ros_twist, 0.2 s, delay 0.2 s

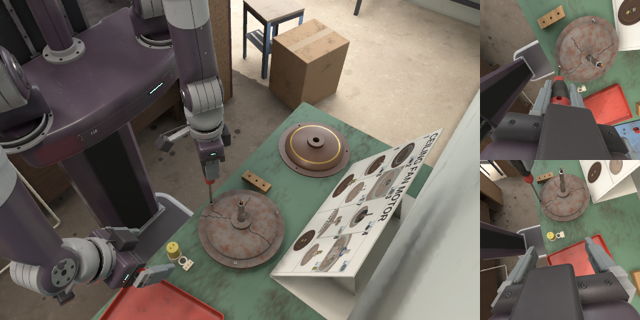R 369 -183 206, 4 58 -82, 100 -7 0, 94. L 326 41 204, 0 0 -100, 82 -57 0, 33. Base. Camera 676 -288 865, -38 47 -80, 78 63 0

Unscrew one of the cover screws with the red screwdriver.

right_twist: {linear: {x: 0.000, y: 0.000, z: 0.000}, angular: {x: 0.00, y: 0.00, z: 0.00}}
right_gripper: {position: 0.094}
left_twist: {linear: {x: 0.006, y: -0.012, z: -0.002}, angular: {x: 0.00, y: 0.00, z: -1.46}}
left_gripper: {position: 0.023}
cmd_vel: {linear: {x: 0.000, y: 0.000}, angular: {z: 0.00}}
